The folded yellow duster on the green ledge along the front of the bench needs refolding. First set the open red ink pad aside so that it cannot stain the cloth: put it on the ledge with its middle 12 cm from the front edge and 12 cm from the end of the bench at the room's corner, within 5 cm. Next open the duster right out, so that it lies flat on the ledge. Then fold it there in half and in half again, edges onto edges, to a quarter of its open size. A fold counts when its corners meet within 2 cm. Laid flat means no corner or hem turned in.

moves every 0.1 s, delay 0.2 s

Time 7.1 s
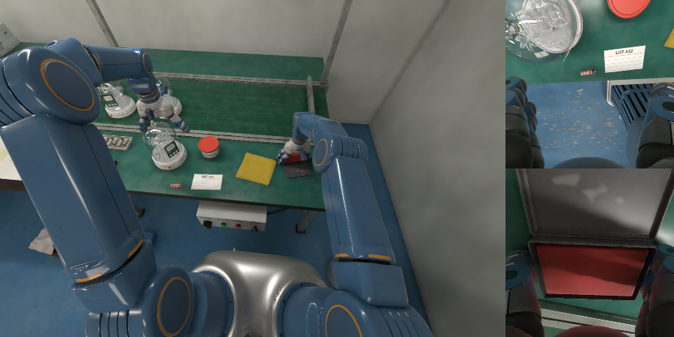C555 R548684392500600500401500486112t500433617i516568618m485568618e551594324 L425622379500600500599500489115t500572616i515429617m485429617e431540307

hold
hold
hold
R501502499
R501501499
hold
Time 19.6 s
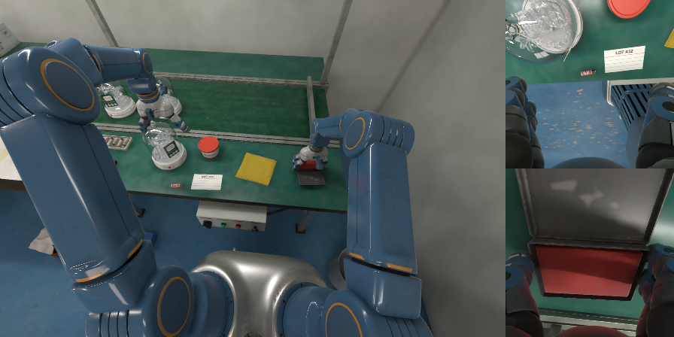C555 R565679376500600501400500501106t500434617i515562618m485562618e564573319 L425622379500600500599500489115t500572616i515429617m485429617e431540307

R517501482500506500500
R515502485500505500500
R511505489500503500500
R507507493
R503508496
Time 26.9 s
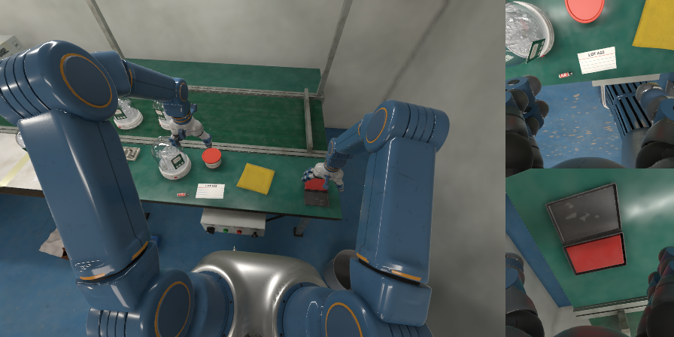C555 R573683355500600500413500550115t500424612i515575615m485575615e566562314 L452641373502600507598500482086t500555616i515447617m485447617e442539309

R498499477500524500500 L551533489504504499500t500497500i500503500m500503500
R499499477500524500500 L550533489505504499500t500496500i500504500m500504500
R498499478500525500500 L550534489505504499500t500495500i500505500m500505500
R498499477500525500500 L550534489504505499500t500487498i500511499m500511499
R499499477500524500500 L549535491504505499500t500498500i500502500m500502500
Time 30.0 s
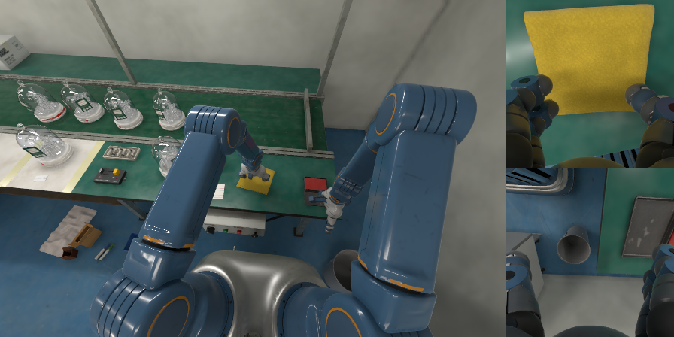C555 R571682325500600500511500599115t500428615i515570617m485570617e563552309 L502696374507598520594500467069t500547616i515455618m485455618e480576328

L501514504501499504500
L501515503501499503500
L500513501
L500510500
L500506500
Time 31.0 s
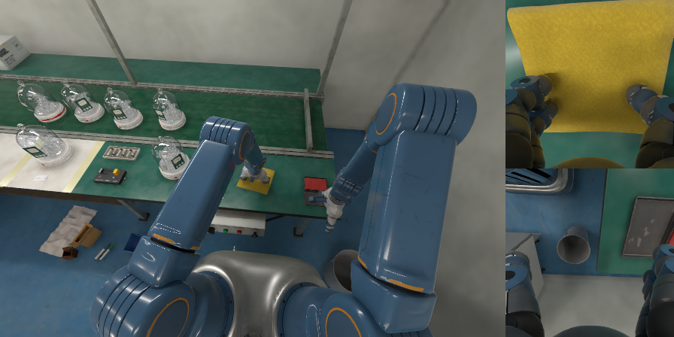C555 R571682325500600500511500599115t500428615i515570617m485570617e563552309 L504704375502598521595505468070t500547616i515455618m485454617e486585327

L533500491
L534501490
L533500488t500501501
L527500481500496500500
L519501474500491500500
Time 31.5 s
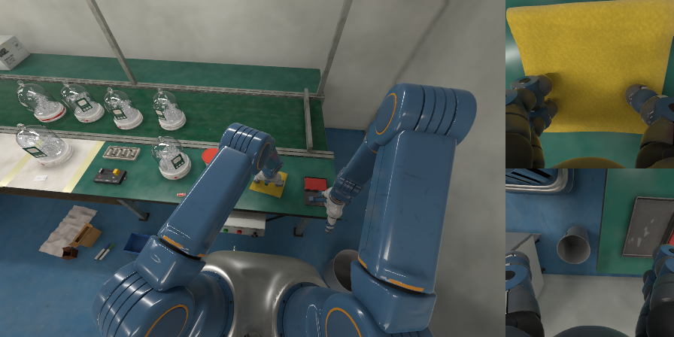C555 R571682325500600500511500599115t500428615i515570617m485570617e563552309 L522704370502598521595505468070t500547616i515455618m485454617e499586322

L509500470500489500500
L501500469500488500500
L497501475500489501500
L497501482500492501500
L498501490
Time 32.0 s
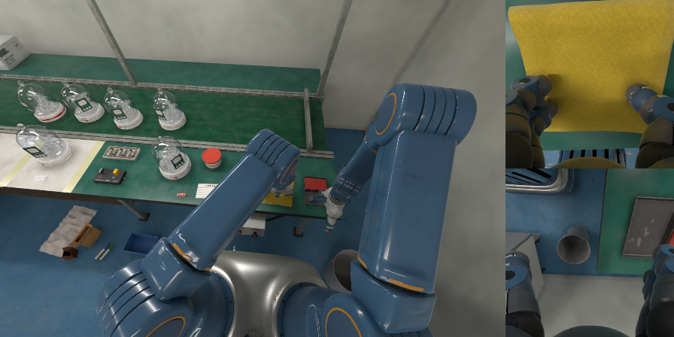C555 R571682325500600500511500599115t500428615i515570617m485570617e563552309 L527704356498598521599505487070t500547616i515455618m485455617e511582312

Lt500500499m499500500
L499501499
hold
hold
R498502499504500500500t500502500i500497500m500497500 L499496500500500500500
R497505498509500499500t500509500i500491500m500491500 L499492500
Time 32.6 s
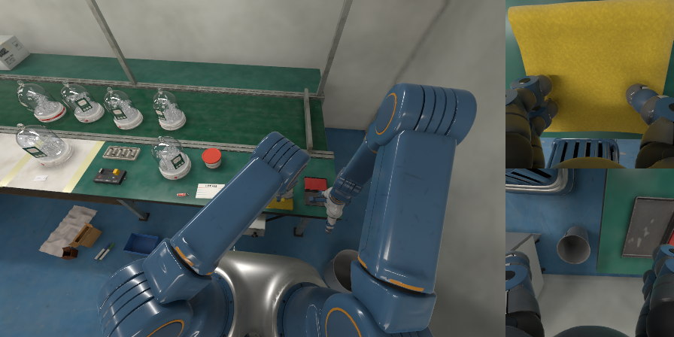C555 R571682325500600500511500599115t500428615i515570617m485570617e563552309 L526704353497598521599505490070t500547616i515455618m485455617e513581310

R497507496514500498500t500512500i500488500m500488500 L502487499
R496508494518500498500t500512500i500489500m500489500 L504486497500501500500
R496509494521500498500t500511500i500489500m500489500e550522488 L506489494497504500500
R496510496522500498500t500511500i500489500m500489500e545531492 L509493492494507500500
R495510496522500498500t500511500i500489500m500489500 L511497491493508500500
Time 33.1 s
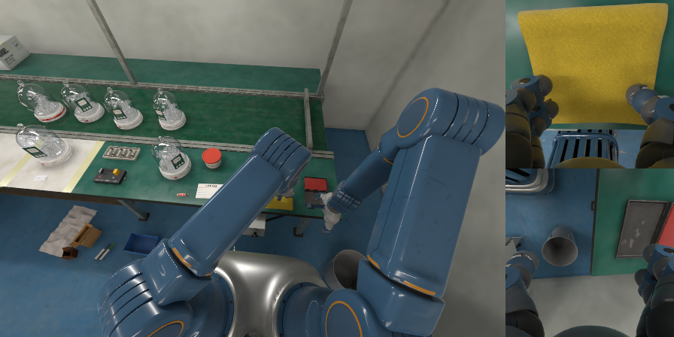C555 R569685324503597523511477597096t500440616i515558618m485558618e581558305 L527699352497598521599505489070t500547616i515455618m484455617e512576310

R493510496522499499500t500511500i500489500m500489500 L511499491493508500500e488502511
R494510495522499499500t500511500i500490500m500490500 L511500490493508500500
R495510495521500498500t500503500i500498500m500498500 L511499491494507499500
R494510495521500498500t500501500i500499500m500499500 L509499491495506499500
R494510495520500498500t500501500i500499500m500499500 L508499493496505500500
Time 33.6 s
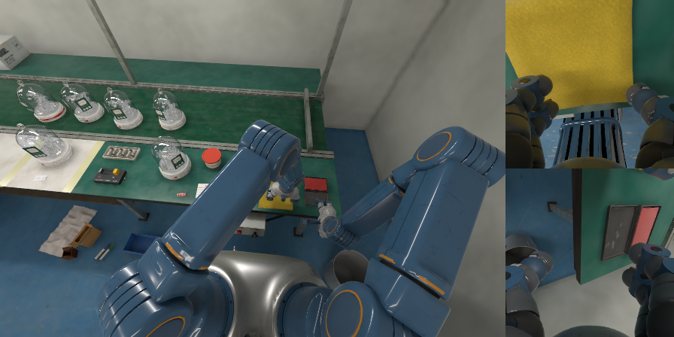C555 R567691321507580560509440579067t500454616i515544618m485544618e595581305 L533697347499600508596503474070t500547616i515455618m484455617e507576314

R496508495517500498500t500506499i500495499m500495499 L506499494496505500500
R497507496514500499500t500502500i500498500m500498500 L506499494497504500500
R497505497510500499500t500503500i500498500m500498500 L504499496498503500500
R498504498507500499500t500507499i500494499m500494499 L503500496498502500500
R500502499504500500500t500501500i500499500m500499500
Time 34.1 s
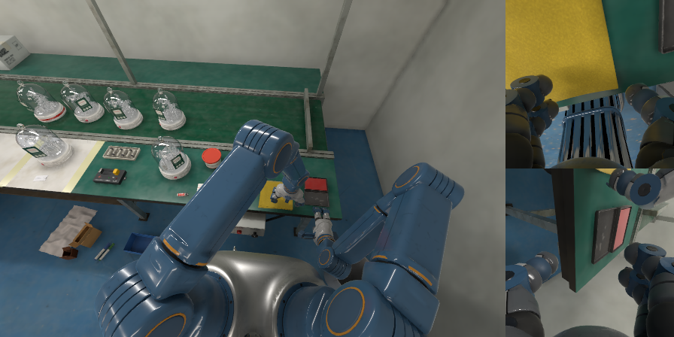C555 R564695319509557582507418557062t500458616i515542617m485542617e598605304 L537697343500600502594501465070t500547616i515455618m484455617e505577316

hold
Rt500497500 L500500500
Rm500501500
L499501500t500502500i500497500m500497500
L497508502500500501500t500504500i500496500m500496500
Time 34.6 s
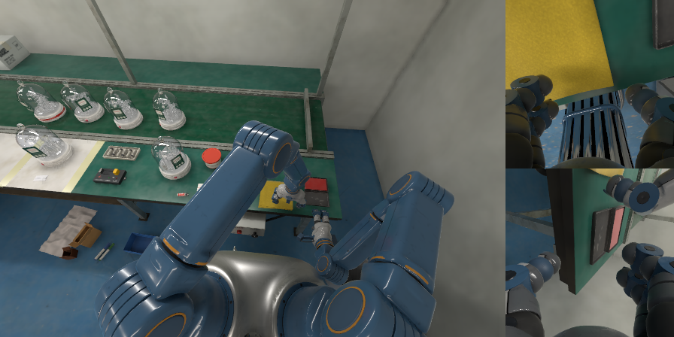C555 R564696319509553584506415553059t500458616i515540617m485540617e598607303 L538697343500600500593500464070t500547616i515455618m484455617e505578316

L494515505i500496500
L495516504
L498512501
L500506500501500500500
hold
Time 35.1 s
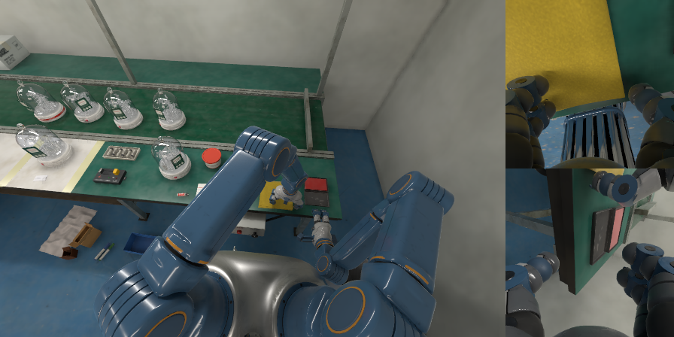C555 R564696319509553584506415553060t500458616i515541617m485541617e598607303 L536704344499600500593501464077t500551616i515451618m484451617e505584317

hold
hold
L498500500t500494500i500505500m500505500
L496501501500500501500i500510500m500510500
L496501501m500505500
L497500501t500495500i500505500m500505500
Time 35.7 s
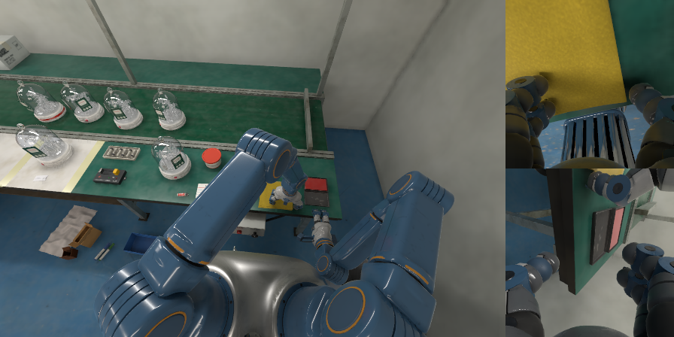C555 R564696319509553584506415553060t500458616i515541617m485541617e598607303 L535704344499600501593502464074t500549616i515452618m484453617e506584317

L497500501t500495500i500504500m500505500
L497500501t500497500i500501500m500501500
L498500500t500496500i500504500m500503500
Lt500493499i500507499m500506499
Lt500490498i500510498m500508498
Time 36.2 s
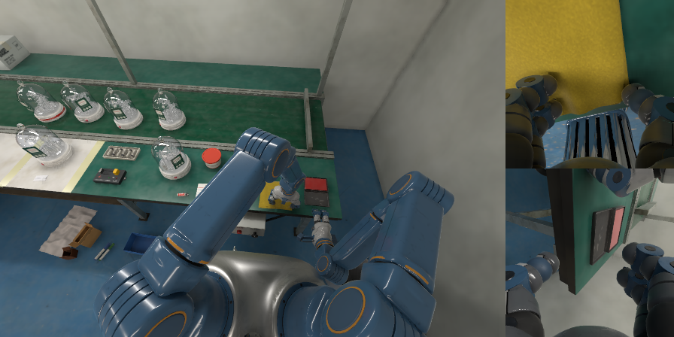C555 R564696319509553584506415553060t500458616i515541617m485541617e598607303 L534704345498600501593502464061t500543616i515460618m484459617e505584317

Lm500508498
Lt500495499m500505499
Lt500498500i500503500m500503500
Lt500500501i500501501m500501501
Lt500501501i500500501
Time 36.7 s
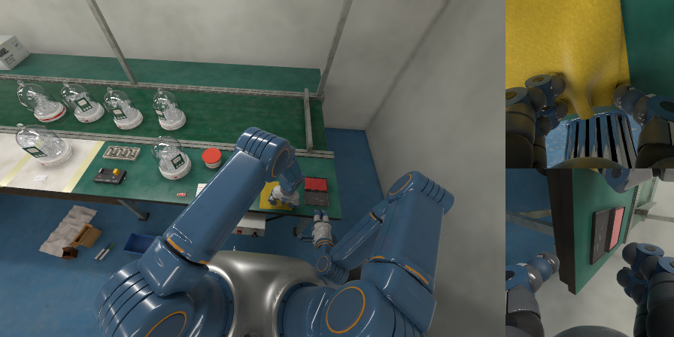C555 R564696319509553584506415553060t500458616i515541617m485541617e598607303 L534704345498600501593502464043t500534614i515469616m485467616e505584317

Lt500501501
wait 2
L498500500500500499500
L497500501500500498500t500497500i500503500m500503500
L497500501499500498500t500493498i500506498m500506499
L497499501499500498500t500492498i500507498m500507499
Lt500492498i500506498m500506499
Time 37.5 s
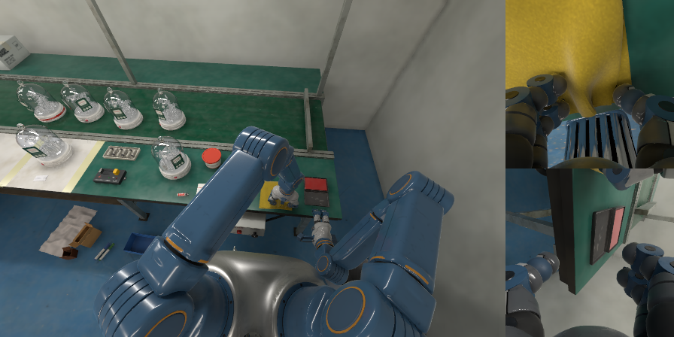C555 R564696319509553584506415553060t500458616i515541617m485541617e598607303 L533704345500600500593501464042t500534615i515470617m485468616e503583319

L498500500i500505499m500505499
L498500500t500495499i500504499m500505499
L497499501i500504499
L498499501500500501500t500497500i500504500m500504500
L498499501t500497500m500503500
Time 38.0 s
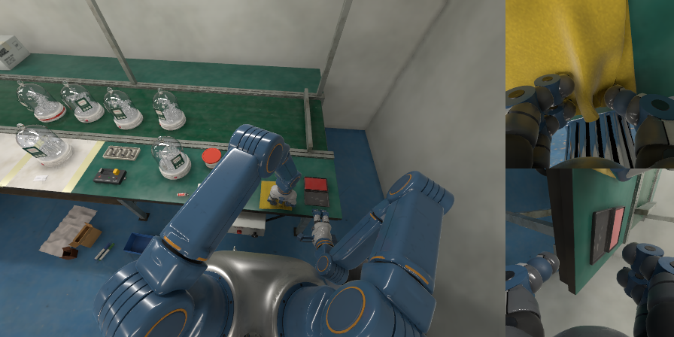C555 R564696319509553584506415553060t500458616i515541617m485541617e598607303 L532704346501600500593499464026t500525613i515477615m485475615e502583320

L498499500501500502500i500503500m500503500
L498499500501500502500t500497499i500503499m500503499
L499500500501500502500t500497499i500503499m500503499
L498500501501500502500m500503499
Lt500498500i500502500
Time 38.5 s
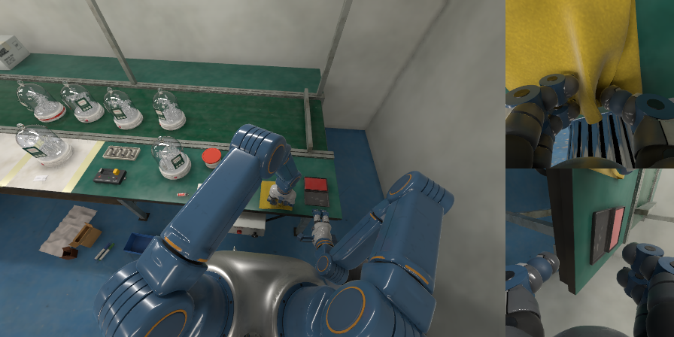C555 R564696319509553584506415553060t500458616i515541617m485541617e598607303 L531704346498600501593502464018t500521613i515481614m485479615e503583318

L498500500t500498500i500502500
Lm500502500
Lt500498500i500502500
Lm500502500
Lt500498500i500502500
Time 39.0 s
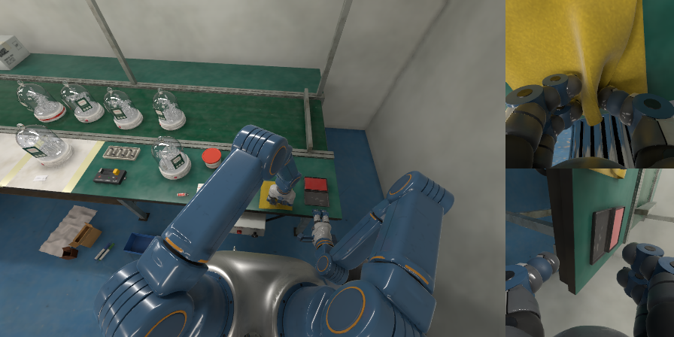C555 R564696319509553584506415553060t500458616i515541617m485541617e598607303 L530704346497600501593504464012t500518612i515484614m485482615e504583318

Li500502500m500502500
Li500502500m500502500
Lt500498500i500502500m500502500
Li500502500m500502500
Lt500498499
Lt500498499i500503499m500502499
Lt500498499m500502499
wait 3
Lt500499500m500501500
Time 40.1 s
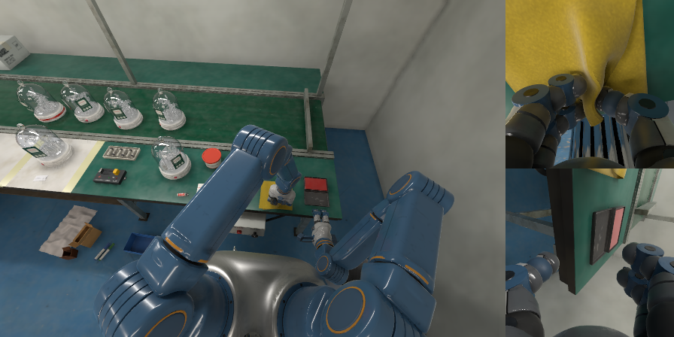C555 R564696319509553584506415553060t500458616i515541617m485541617e598607303 L530704346497600501593504464004t500514612i515489614m485486614e504583318

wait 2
L499499492t500499500i500501500m500502500
L498499484
L498499480t500498500i500502500
L498500479
L498500482500500501500t500498499m500502499
L499500487t500498499i500502499
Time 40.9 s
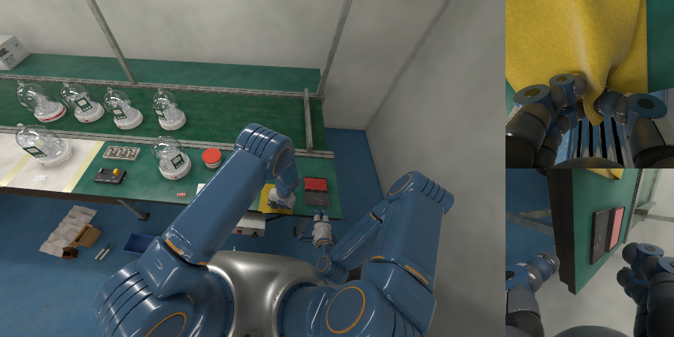C555 R564696319509553584506415553060t500458616i515541617m485541617e598607303 L529704340497600501593503464003t500514612i515489614m485487615e507579315

L499500493t500498499i500502499m500503499
hold
hold
Lt500498499
hold
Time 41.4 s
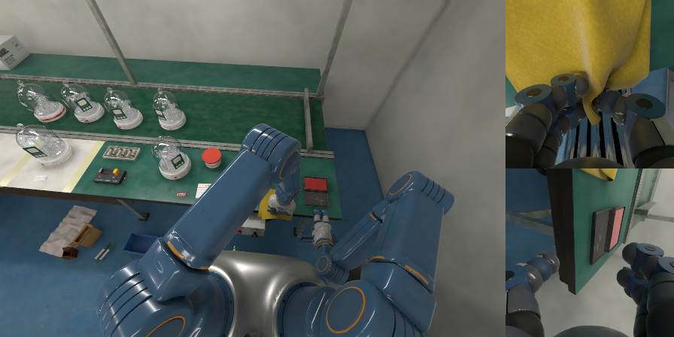C555 R564696319509553584506415553060t500458616i515541617m485541617e598607303 L528704335496600502593504464001t500513612i515490614m484488615e509578314

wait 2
L501491502
L501480506
L502472511
L503470517e485481504
L505473525i500502500
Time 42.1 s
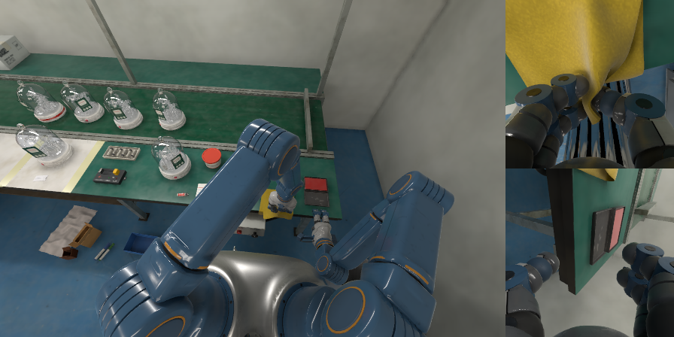C555 R564696319509553584506415553060t500458616i515541617m485541617e598607303 L529696338496600502593504464001t500513612i515490614m484488615e506573314

L507479532
L509483534
L509485534t500498499i500502499
L508488531
L506490526
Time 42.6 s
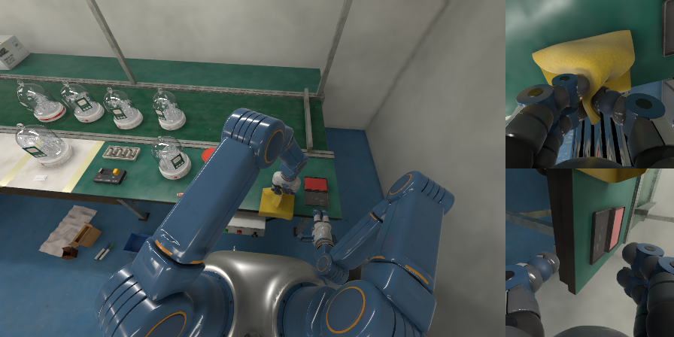C555 R564696319509553584506415553060t500458616i515541617m485541617e598607303 L533685354496600501593504464000t500513612i515491615m484488615e500572318

L504492519
L503494513
L502497507
hold
hold
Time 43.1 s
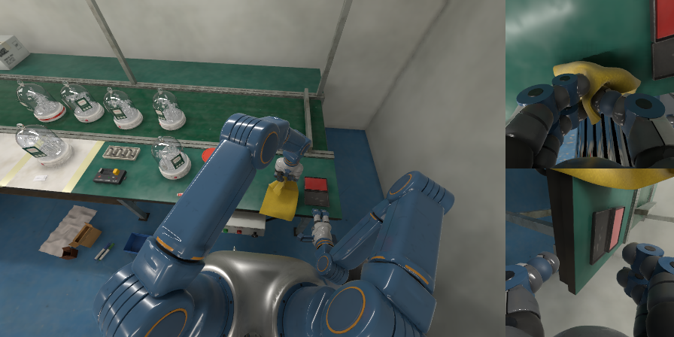C555 R564696319509553584506415553060t500458616i515541617m485541617e598607303 L535681364496600501593504464000t500512612i515491615m484488615e499576320

hold
hold
hold
hold
hold
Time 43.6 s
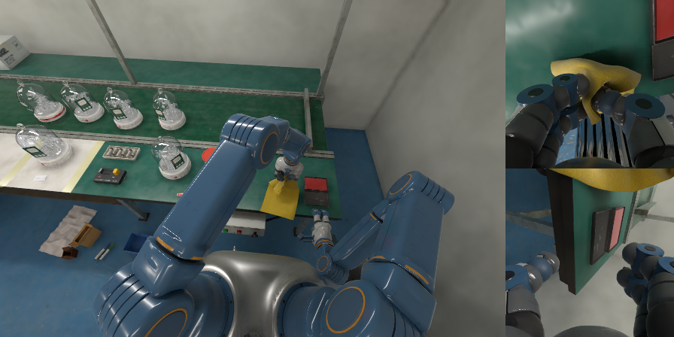C555 R564696319509553584506415553060t500458616i515541617m485541617e598607303 L535681364496600501593504464000t500512612i515491615m484488615e499576320

hold
hold
R489503500502497501500
R476506501503493503500
R465509502504490505500
R456512503505487506500
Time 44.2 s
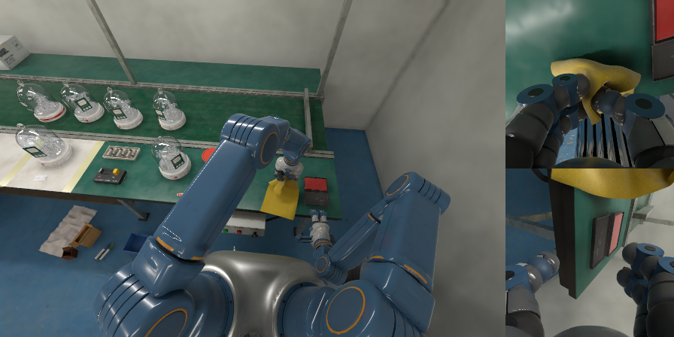C555 R559697319504551586505414551060t500458616i515541617m485541617e596610304 L535681364496600501593504464000t500512612i515491614m484488615e499576320

R451514503505485507500
R451513503505485507500
R455512503505487507500
R461511502505488506500
R469508501504490505500
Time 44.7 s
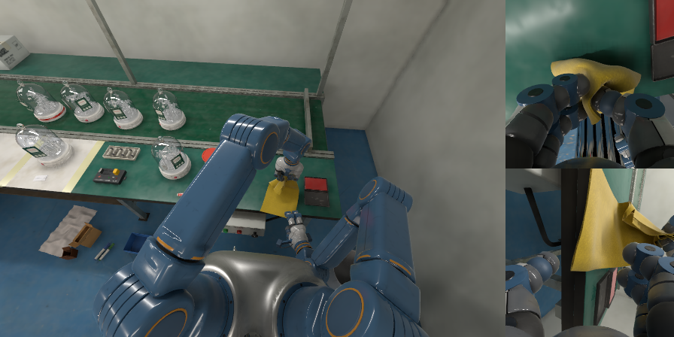C555 R534704321476541588504410544060t500458616i515541617m485541617e584623308 L535681364496600501593504464000t500512612i515491614m484488615e499576320

R477506501502493504500
R488503501501496502500
hold
hold
hold
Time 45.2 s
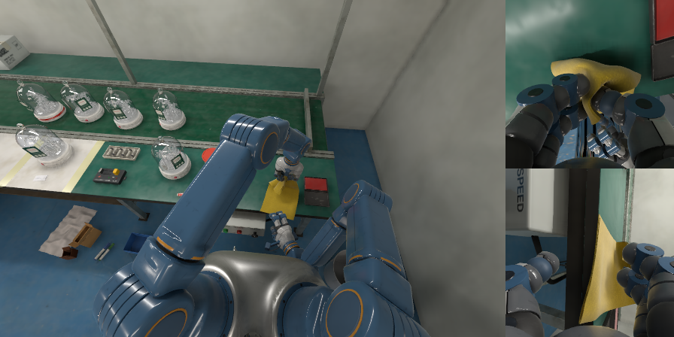C555 R524707322464536586505409540060t500458616i515541617m485541617e578628309 L535681364496600501593504464000t500512612i515491614m484488615e499576320

hold
L495500495500494500500
L490500490500488500500
L489500489500487500500
L491501490500490500500
L495500494500494500500
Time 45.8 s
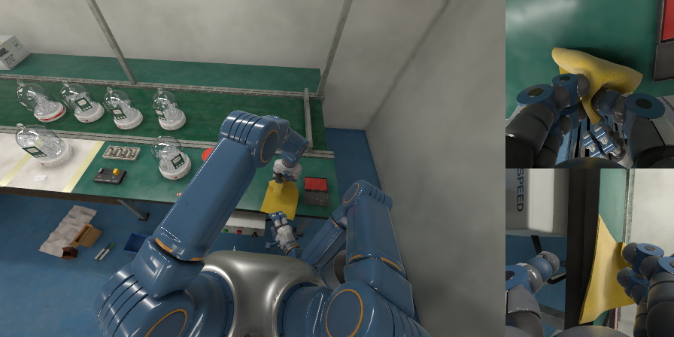C555 R524707322464536586505409540060t500458616i515541617m485541617e578628310 L532681361496600501597504477000t500512612i515491614m484488615e498572319

L498500498
L500500500
hold
hold
hold
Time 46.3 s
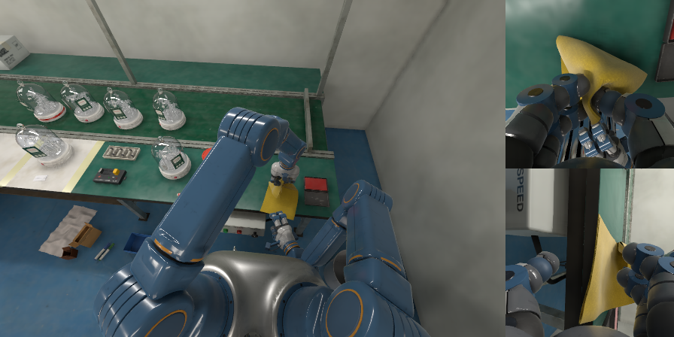C555 R524707322464536586505409540060t500458616i515541617m485541617e578628309 L531682360496600501598504482000t500512612i515491614m484488615e498571318

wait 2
R499499501497500500500
R498497502493500501500
R497495503490500501500
R496495505487500501500
R494497510485500501500
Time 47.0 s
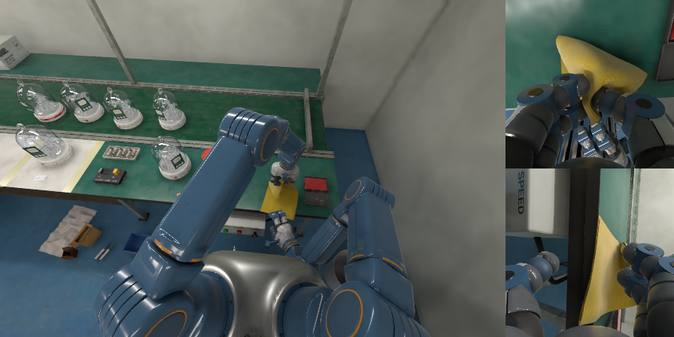C555 R523706323463543582506413548060t500458616i515541617m485541617e579623311 L531682360496600501598504482000t500512612i515491614m484488615e498571318

R491499514485500501500
R488502517485500502500
R488504518487500502500
R491507515491500501500
R495510511494500500500
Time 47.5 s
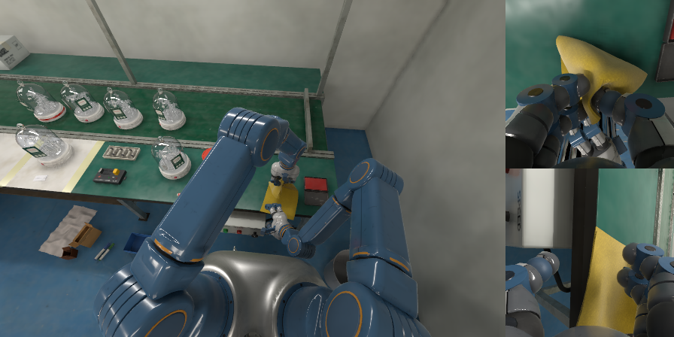C555 R518706331462563568508429570060t500458616i515541617m485541617e577609316 L531682360496600501598504482000t500512612i515491614m484488615e499571318

R498510507
R499508503
R500505501
hold
hold
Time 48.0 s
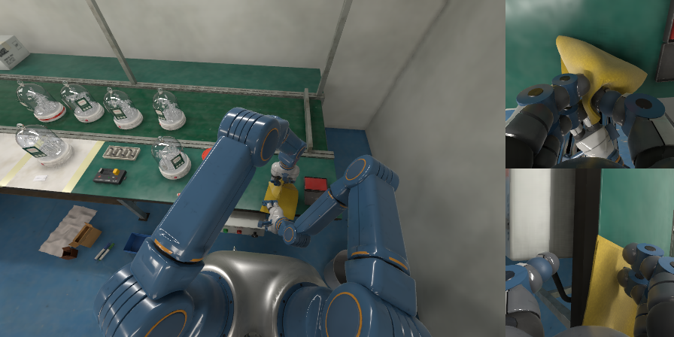C555 R516711335462566564508433574060t500458616i515541617m485541617e575610317 L531682360496600501598504482000t500512612i515491614m484488615e498571318

hold
R499500493
R498500487
R498499487
R498499490
R499500494
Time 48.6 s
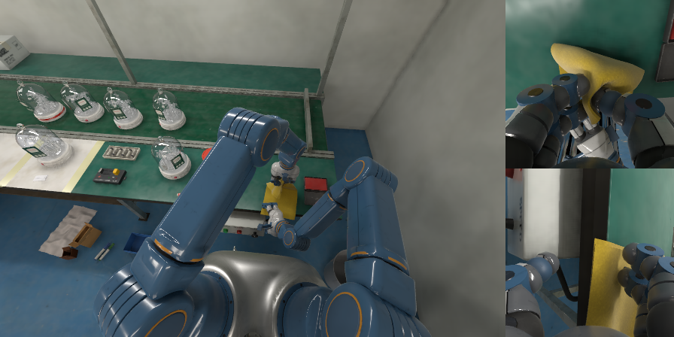C555 R516711331462566565508433574060t500458616i515541617m485541617e575611317 L531682360496600501598504482000t500512612i515491614m484488615e498571318

hold
R500500499
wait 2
R504498498503500500500
R509496497507500499500
R515497498513500499500
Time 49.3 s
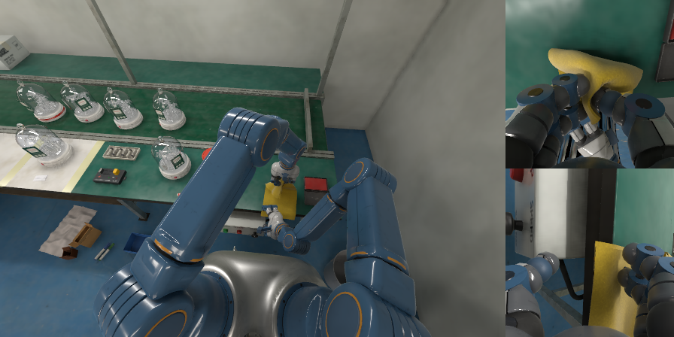C555 R516711329462566565508432573060t500458616i515541617m485541617e575612316 L531682360496600501598504482000t500512612i515491614m484488615e499571318

R520499499518500499500
R522500500520500498500
R521500502520500498500
R515501506518500498500
R508501510515500499500
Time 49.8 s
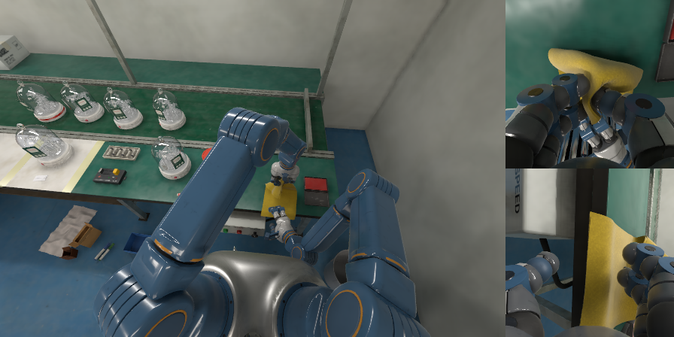C555 R525710328463546581506414551060t500458616i515541617m485541617e580623311 L531682360496600501598504482000t500512612i515491614m484488615e498571318

R504500511511500499500
R502499509507500499500
hold
R500500501501500500500
hold
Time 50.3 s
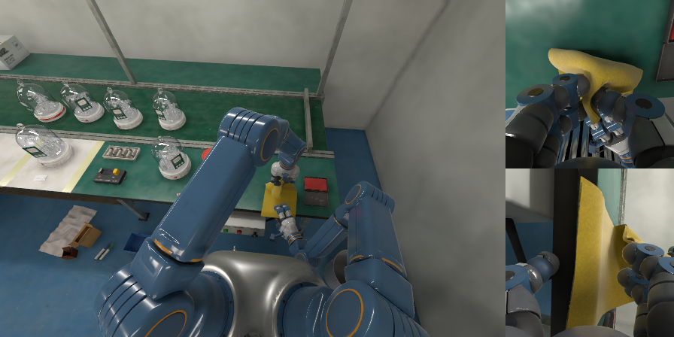C555 R529711333464528589504405531060t500458616i515541617m485541617e580628308 L531682360496600501598504482000t500512612i515491614m484488615e498571318

hold
R500499499t500503500i500497500m500497500
Rt500505500i500495500m500495500
R500498499
R499498499t500505500i500495500m500495500
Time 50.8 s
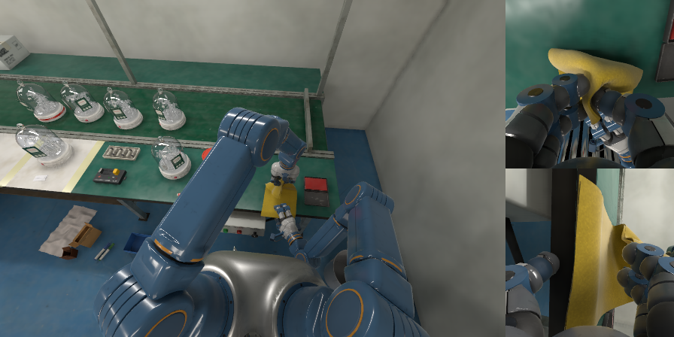C555 R529710333464528589504405531057t500460616i515539617m485539617e580629308 L531682360496600501598504482000t500512612i515491614m484488615e498571318

R499498499t500505500i500495500m500495500
R500498498t500505500i500495500m500495500
R500498498t500505500i500495500m500495500
R500498498t500505500i500495500m500495500
R499498499t500505500i500495500m500495500
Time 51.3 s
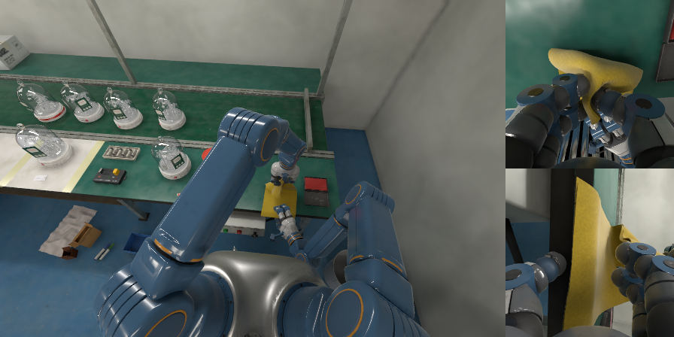C555 R529710332464528589503405531044t500466616i515533617m485533617e580628309 L531682360496600501598504482000t500512612i515491614m484488615e498571318

R499498499t500505500i500495500m500495500
R500498498t500505500i500495500m500495500
R500498498t500505500i500495500m500495500
R500498499t500505500i500495500m500495500
R499498499t500505500i500494500m500495500
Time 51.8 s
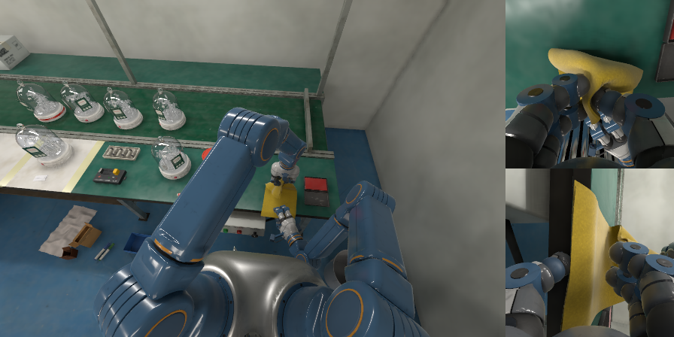C555 R529709332464528589504405531031t500473616i515526618m485527617e580628309 L531682360496600501598504482000t500512612i515491614m484488615e498571318

R499498498t500505500i500494500m500495500
Rt500505500i500494500m500495500
R500498499t500499500i500494500m500495500
R500498499i500494500m500494500
Ri500494500m500494500
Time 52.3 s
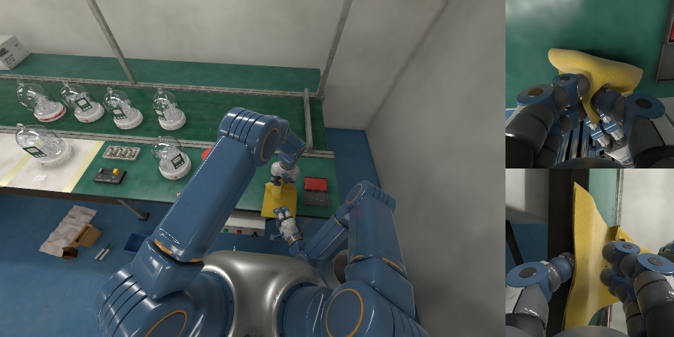C555 R529708331464528589504405531019t500479616i515519618m485521618e580627309 L531682360496600501598504482000t500512612i515491614m484488615e498571318

Ri500492502m500494500
Ri500492502m500493502
Ri500492500m500493502
Ri500492498m500492500
Rm500492499
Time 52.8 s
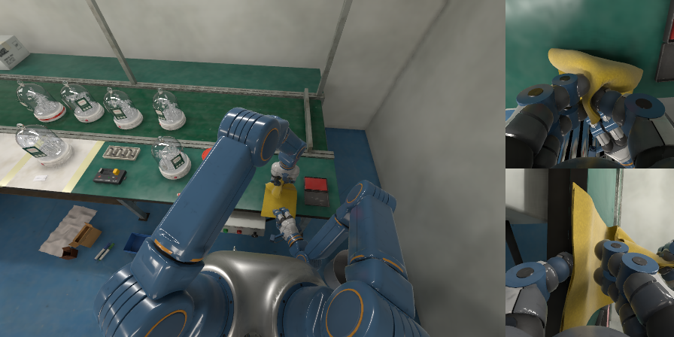C555 R529708331464528589504405531015t500476616i515512621m485514620e580627309 L531682360496600501598504482000t500512612i515491614m484488615e498571318

hold
Ri500497499
Rm500497499
hold
hold
Rt500501500i500503502m500502501
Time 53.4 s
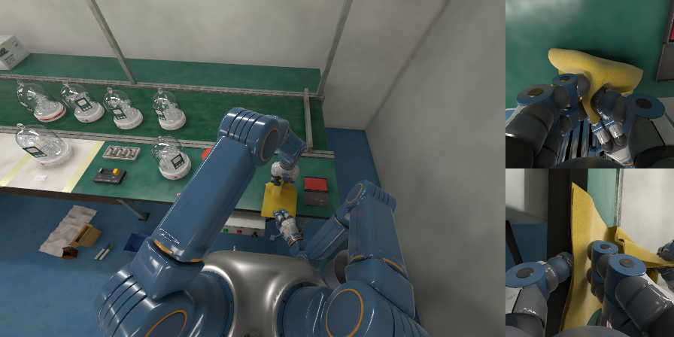C555 R529708331464528589504405531008t500476616i515506619m485507619e580627309 L531682360496600501598504482000t500512612i515491614m484488615e498571318

Rt500504498i499500500m500499499
Rt500507497i500496498m500496498
R500499500t500509496i500494497m500493497
R500498500t500509496i500493496m500492496
R500498500t500506498
R500498500t500507498i500494497m500492495
hold
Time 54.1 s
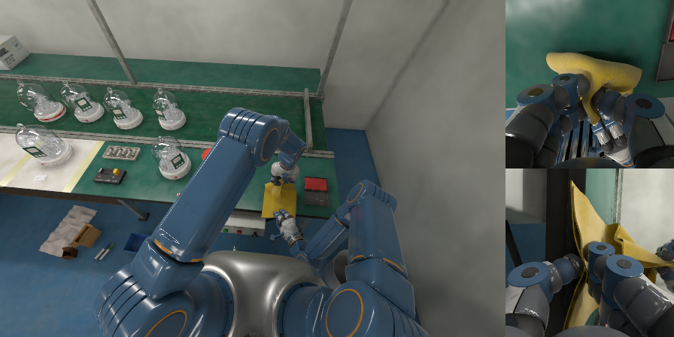C555 R529707331464527589503405531000t500483613i515502617m485505618e580627309 L531682360496600501598504482000t500512612i515491614m484488615e498571319

R500498500t500507498
R500498500i500494496m499492495
R500498500t500503499i500497498m500496498
R500497501t500501500i500499499m500499499
Ri499500500
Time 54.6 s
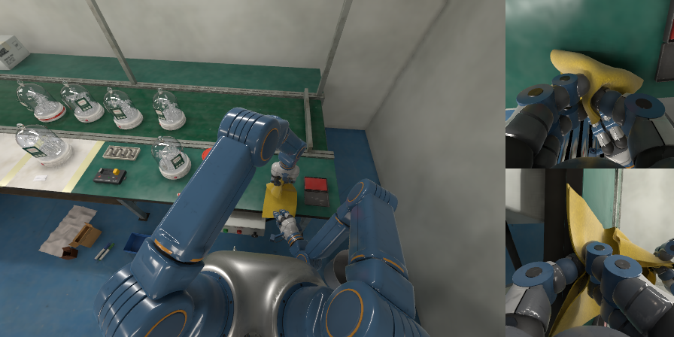C555 R529706331464528589503405531000t500485614i516501616m484502617e581626309 L531682360496600501598504482000t500512612i515491614m484488615e498571318

Rt500502500i499499500m501497499
Rt500504498i499498499
Rt500505498m500497498
Rt500506497i499495497m500495497
Rt500507497m500494497
Ri499494496m501493496 L501501503503501500500
Rt500507496 L502503508506503499500
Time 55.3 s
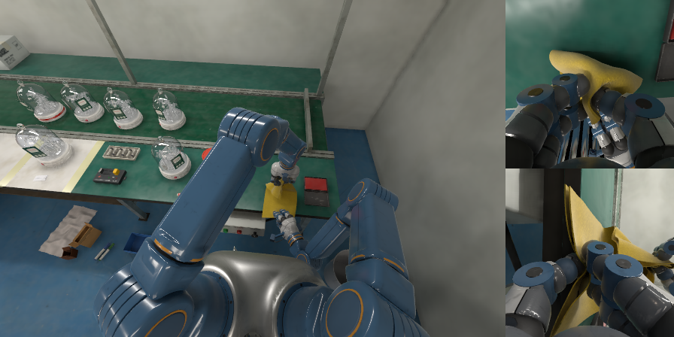C555 R529706331464528589503405531000t500485614i516501616m484502617e581625309 L531682360496600501598504482000t500512612i515491614m484488615e498571319

L504505512510506499500
L505507517514507498500
L506508520516508498500
L505508520516508499500
L505507517514507499500
